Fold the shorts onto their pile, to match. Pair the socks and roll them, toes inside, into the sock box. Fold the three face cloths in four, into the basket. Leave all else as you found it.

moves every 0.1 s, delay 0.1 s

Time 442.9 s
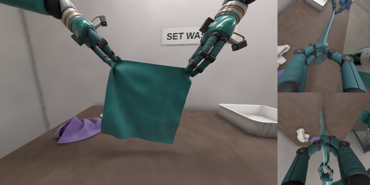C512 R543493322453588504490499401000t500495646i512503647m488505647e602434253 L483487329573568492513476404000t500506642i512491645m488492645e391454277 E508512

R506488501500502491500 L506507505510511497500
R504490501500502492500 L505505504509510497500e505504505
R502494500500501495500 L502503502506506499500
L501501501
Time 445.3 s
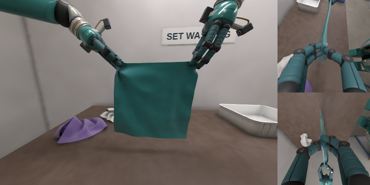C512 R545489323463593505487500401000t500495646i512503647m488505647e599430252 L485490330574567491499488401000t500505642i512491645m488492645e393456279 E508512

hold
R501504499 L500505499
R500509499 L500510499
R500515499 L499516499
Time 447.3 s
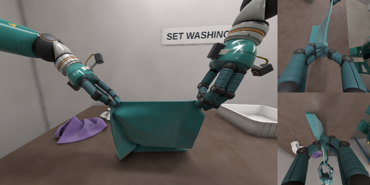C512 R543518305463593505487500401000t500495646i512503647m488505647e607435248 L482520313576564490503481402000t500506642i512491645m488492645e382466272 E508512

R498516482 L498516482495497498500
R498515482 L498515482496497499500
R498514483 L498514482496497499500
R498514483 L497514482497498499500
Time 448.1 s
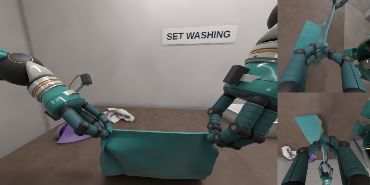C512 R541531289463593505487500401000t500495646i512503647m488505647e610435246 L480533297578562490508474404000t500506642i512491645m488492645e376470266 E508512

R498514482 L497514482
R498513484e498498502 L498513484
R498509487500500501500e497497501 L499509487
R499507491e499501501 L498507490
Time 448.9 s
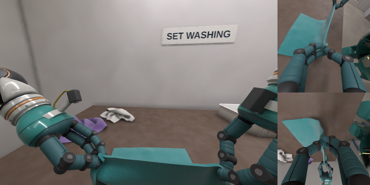C512 R540537281463593505487500401000t500495646i512503647m488505647e609435246 L479540289578562490508474404000t500506642i512491645m488492645e374471263 E508512

R500501500
hold
hold
E498504
E492524
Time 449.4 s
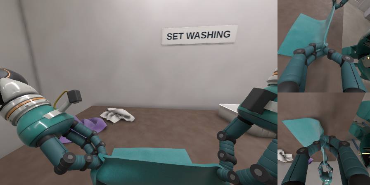C512 R539537281463593505487500401000t500495646i512503647m488505647e609435246 L479540289578562490508474404000t500506642i512491645m488492645e374471263 E508512

E481555
E471587
E465604
E466601
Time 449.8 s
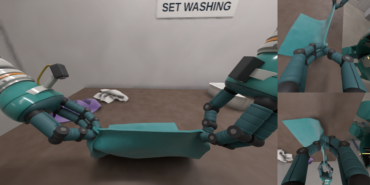C529 R534530286462593501497500400000t500495646i512503647m488505647e607428258 L473533288579562497517474405000t500506642i512491645m488492645e371464252 E502530

E474577
hold
hold
hold
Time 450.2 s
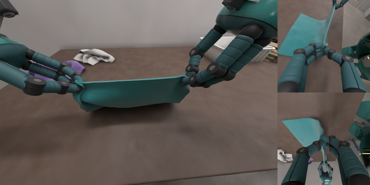C544 R529525291462593498505500400000t500495646i512503647m488505647e604423270 L468527288579562504525474407000t500506642i512491645m488492645e369458244 E497545

hold
hold
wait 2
R499501503 L499501502497497500500
R499502507 L499502504495494501500
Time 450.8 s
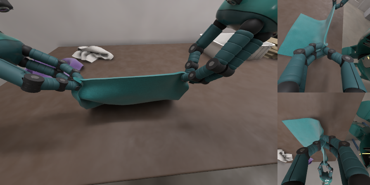C544 R529525292462593498506500400000t500495646i512503647m488505647e604423271 L468527288579562504526473407000t500506642i512491645m488492645e369458244 E497545

R498504512 L499503508494493501500
R497505515 L498504510493492501500
R497507517 L497505512493492501500
R497507518 L498505512494493501500
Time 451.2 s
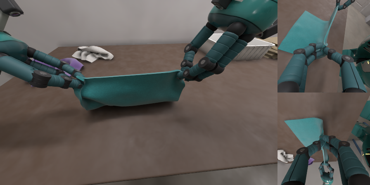C544 R528527297462593498506500400000t500495646i512503647m488505647e602426274 L467528292577563507537465414000t500506642i512491645m488492645e370458246 E497545

R497507517 L498506512493493501500
R497507517 L498506513493492501500
R498509517 L498507514492492502500
R498509518 L498508514492492502500
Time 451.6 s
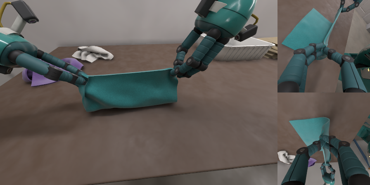C544 R526530304462593498506500400000t500495646i512503647m488505647e600431277 L466531298575565509546457422000t500506642i512492645m488492645e373458250 E497545

R498510518 L498509514492492502500
R497510518 L498510514492491501500
R497510517 L498510514492491501500
R498510517 L498509514492492502500e508499512
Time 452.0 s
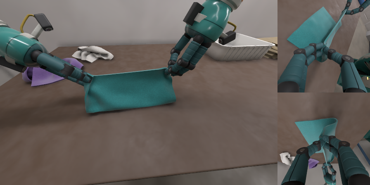C544 R525534312462593497506500400000t500495646i512503647m488505647e598437281 L466535304573568510556449435000t500506642i512492645m488492645e375459254 E497545

R498510517498500499500 L497509514492492502500e508498512
R498510516495498499500 L498509513492492501500e508500511
R497510516494497499500 L498509513492491501500
R498510516493498499500 L498509513492491502500
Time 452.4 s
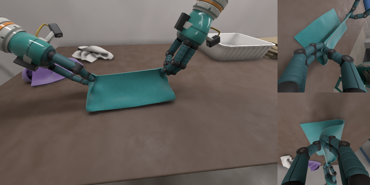C544 R524538319463593492508495400000t500495646i512503647m488505647e594444285 L465539310570571509564443449000t500506642i512492645m488492645e379459259 E497545

R498510515493498499500 L498510513492492502500
R498510514493497499500 L498509512492492501500
R498510513494497499500 L498509511492491501500
R498509512494498499500 L498509510492491501500
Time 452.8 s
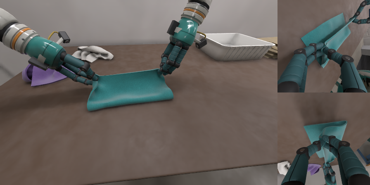C544 R524543325465592481512484402000t500495646i512503647m488505647e587453289 L464543315568573509571439465000t500506642i512492645m488492645e383460263 E497545

R498510511496499500500 L498509509493492501500
R498510509 L498510508493493501500
R499510508 L499509507494493501500
R500509508 L499508507494493501500
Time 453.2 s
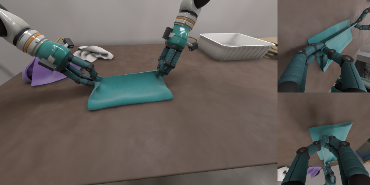C544 R523547329465591476513479403000t500495646i512503647m488505647e582459290 L464547319566575509575437480000t500506642i512492645m488492645e386461266 E497545

R500508506 L499507506494493501500
R499505504 L499505504494494501500
R500503502 L499502502497496501500
hold
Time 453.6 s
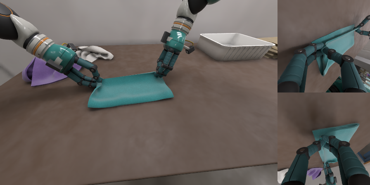C544 R522549332465591476513479403000t500495646i512503647m488505647e580462291 L463550321564577509577437492000t500506642i512493645m488492645e388462268 E497545

hold
hold
R500502502 L499502499
R500503504 L499503499
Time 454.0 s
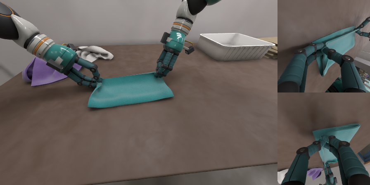C544 R522550332465591476513479403000t500495646i512503647m488505647e580462291 L463550321563577509577437493000t500506642i512493645m488492645e388462268 E497545

R500504504 L499503499
R500503504t500524486 L499502500t500485492
R500502504t500517490i500488493m500486492 L498501499t500490495i500509496m500510496
R500501504t500506496i500497497m500495496 L497500499t500502501i500499500m500500499
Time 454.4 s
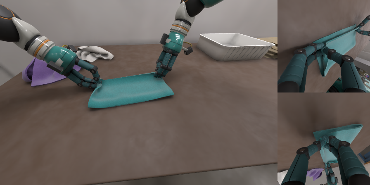C544 R522551333465591476513479403000t500495646i512503646m488505647e578464291 L463551321563577509577437493000t500506642i512493645m488492645e388462268 E497545

R500501505t500490500i500511500m500509499 L496499500t500510503i500493501m500493501
R500501505t500496500i500504500m500502499 L496498500t500511503i500492501m500493501
R499500504t500488500i500512500m500510499 L496497500t500514502i500488501m500489501
R499499504t500494500i500506501m500505500 L497497500t500507501i500494501m500493501
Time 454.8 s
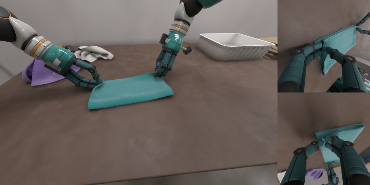C544 R522551335465591476513479403004t500489645i512510646m488510646e577465291 L461550320563577509577437493014t500517645i512485646m488485646e387462267 E497545

R499499504t500488500i500513500m500512500 L497498499t500508500i500492500m500488500
R499499505t500497500i500504500m500504500 L496498499t500503500i500496500
R499496504t500491500i500509500m500509500 L493498499t500505500i500494500m500488500
R500493504t500496500i500504500m500504500 L490498499t500504500m500490501
